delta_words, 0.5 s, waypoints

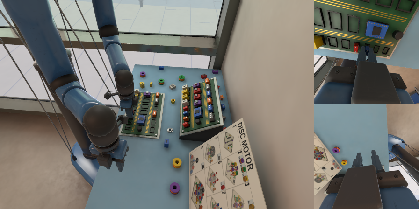R -137 571 287, 0 100 0, -98 0 20, 30. L -139 715 632, 1 100 0, -11 0 -99, 11. Base. Camera 761, 0 72 70, 100 0 0

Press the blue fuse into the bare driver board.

R right 0 tipaway 0 L left 1 down 6 close 11 B500500500
